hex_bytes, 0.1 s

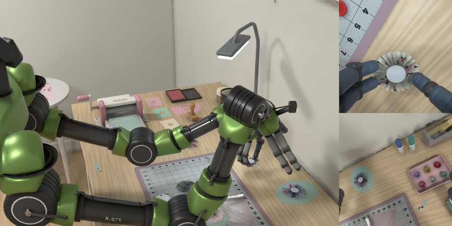R 280 672 1076, 56 82 11, -5 17 -98, 126, tips 0 -75 146, 12 74 147, -12 74 147. L 250 936 1434, 0 100 0, 70 0 71, 40, tips 0 28 144, 12 -29 146, -12 -29 146. Camera 993, -2 46 89, 100 3 0

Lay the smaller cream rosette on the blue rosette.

8008008008008008000008008008008008008008008008007688028097C57D089ECD5800800800800800800800800800
